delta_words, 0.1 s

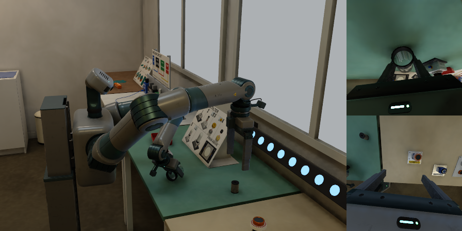R 232 553 1181, 0 100 0, 23 0 -97, 128. L 15 868 1675, 36 72 60, -86 0 51, 56. Base. Camera 890, 0 31 95, 100 0 0

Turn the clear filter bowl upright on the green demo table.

R right 0 L down 3 tipnear 1 tipleft 1 open 14 B500500500
